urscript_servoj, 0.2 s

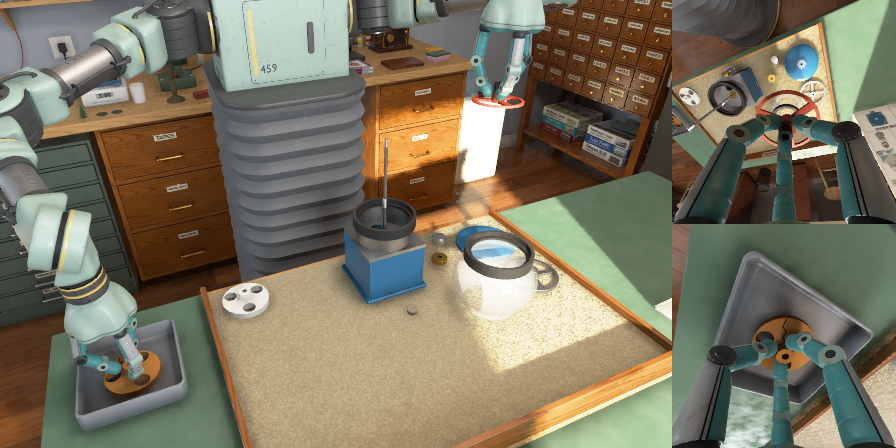R joints 75 55 -93 78 -115 84 85, 524 -395 816, -1 9 -100, -5 99 9, 21, tips 0 -18 144, 16 1 148, -20 6 148. L joints 102 51 -74 105 -126 136 110, 459 262 1135, 2 -9 -100, -23 97 -9, 16, tips 0 20 146, 12 -5 149, -13 -6 148. Torso joints 378. Base. Camera 1120 -246 1393, -80 26 -55, 33 94 -3
servoj([1.3027, 0.9542, -1.6221, 1.3631, -2.0139, 1.4740, 1.4921]) # right
rq_move(218) # right
set_thumb([0.000, -0.018, 0.144]) # right
set_index([0.016, 0.001, 0.148]) # right
set_middle([-0.020, 0.006, 0.148]) # right
servoj([1.7753, 0.8891, -1.2928, 1.8242, -2.1913, 2.3798, 1.9190]) # left
rq_move(227) # left
set_thumb([0.000, 0.020, 0.146]) # left
set_index([0.012, -0.005, 0.149]) # left
set_middle([-0.013, -0.006, 0.148]) # left
set_torso([0.378])
set_base([0.000, 0.000, 0.0000])

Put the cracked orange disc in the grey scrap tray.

servoj([1.3787, 0.9861, -1.6270, 1.4246, -2.0237, 1.5555, 1.4897]) # right
rq_move(178) # right
set_thumb([0.000, -0.029, 0.145]) # right
set_index([0.026, 0.013, 0.146]) # right
set_middle([-0.026, 0.013, 0.146]) # right
servoj([1.7763, 0.8905, -1.2918, 1.8270, -2.1907, 2.3807, 1.9201]) # left
rq_move(254) # left
set_thumb([-0.001, 0.013, 0.143]) # left
set_index([-0.008, -0.001, 0.139]) # left
set_middle([0.008, 0.002, 0.135]) # left
set_base([0.000, 0.000, -0.0003])
